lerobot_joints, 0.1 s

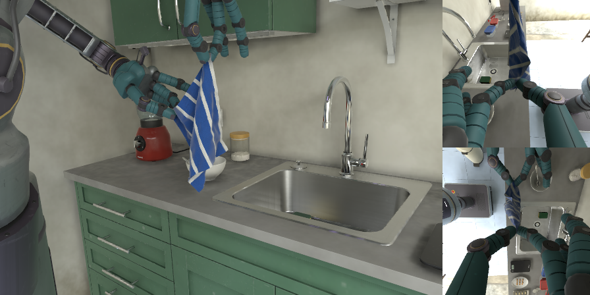R joints -31 30 -9 81 -12 73 25, 689 7 1359, 6 7 -100, 100 2 6, 0, tips 0 -14 232, 37 125 232, 0 12 236, -37 124 232. L joints 41 37 29 96 24 59 -29, 686 163 1189, 8 -84 -53, -100 -6 -5, 0, tips 0 14 233, 37 -124 232, 0 -13 236, -37 -142 225. Torso joints 197. Camera -82 -665 1332, 75 62 -23, 63 -78 -4
{"right_j1.pos": -30.9, "right_j2.pos": 29.5, "right_j3.pos": -9.2, "right_j4.pos": 81.2, "right_j5.pos": -12.0, "right_j6.pos": 73.0, "right_j7.pos": 24.9, "right_grip.pos": 0, "right_thumb_x.pos": 0.0, "right_thumb_y.pos": -14.4, "right_thumb_z.pos": 232.5, "right_index_x.pos": 36.8, "right_index_y.pos": 124.6, "right_index_z.pos": 232.1, "right_middle_x.pos": 0.0, "right_middle_y.pos": 11.6, "right_middle_z.pos": 235.6, "right_ring_x.pos": -36.8, "right_ring_y.pos": 124.1, "right_ring_z.pos": 231.9, "left_j1.pos": 41.1, "left_j2.pos": 37.1, "left_j3.pos": 29.4, "left_j4.pos": 96.3, "left_j5.pos": 23.6, "left_j6.pos": 59.0, "left_j7.pos": -29.2, "left_grip.pos": 0, "left_thumb_x.pos": 0.0, "left_thumb_y.pos": 14.2, "left_thumb_z.pos": 232.7, "left_index_x.pos": 36.8, "left_index_y.pos": -123.9, "left_index_z.pos": 231.8, "left_middle_x.pos": 0.0, "left_middle_y.pos": -12.8, "left_middle_z.pos": 235.6, "left_ring_x.pos": -36.8, "left_ring_y.pos": -141.7, "left_ring_z.pos": 224.5, "t1.pos": 196.6}

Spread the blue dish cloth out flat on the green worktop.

{"right_j1.pos": -31.4, "right_j2.pos": 29.7, "right_j3.pos": -8.5, "right_j4.pos": 82.1, "right_j5.pos": -11.2, "right_j6.pos": 70.1, "right_j7.pos": 25.4, "right_grip.pos": 0, "right_thumb_x.pos": 0.0, "right_thumb_y.pos": 10.8, "right_thumb_z.pos": 220.7, "right_index_x.pos": 36.9, "right_index_y.pos": 124.3, "right_index_z.pos": 231.9, "right_middle_x.pos": 0.0, "right_middle_y.pos": -26.3, "right_middle_z.pos": 215.8, "right_ring_x.pos": -36.9, "right_ring_y.pos": 124.9, "right_ring_z.pos": 232.2, "left_j1.pos": 39.4, "left_j2.pos": 34.1, "left_j3.pos": 27.2, "left_j4.pos": 91.4, "left_j5.pos": 18.8, "left_j6.pos": 64.6, "left_j7.pos": -26.5, "left_grip.pos": 0, "left_thumb_x.pos": 0.0, "left_thumb_y.pos": -11.1, "left_thumb_z.pos": 220.1, "left_index_x.pos": 36.9, "left_index_y.pos": -124.0, "left_index_z.pos": 231.7, "left_middle_x.pos": 0.0, "left_middle_y.pos": 25.2, "left_middle_z.pos": 215.7, "left_ring_x.pos": -36.9, "left_ring_y.pos": -141.9, "left_ring_z.pos": 224.5, "t1.pos": 196.5}
